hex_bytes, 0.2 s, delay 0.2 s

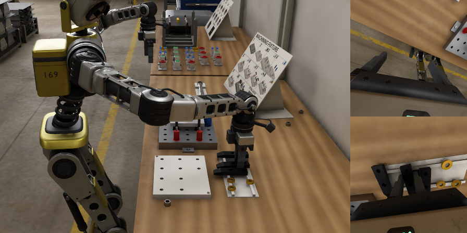R 215 666 1131, 0 100 0, 11 0 -99, 25. L -111 508 1791, 0 100 0, 21 0 -98, 110. Base. Camera 690, 1 41 91, 100 -2 0

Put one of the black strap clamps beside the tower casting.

7ED7BE5E48008007CDFFF800800800800800800000800800800
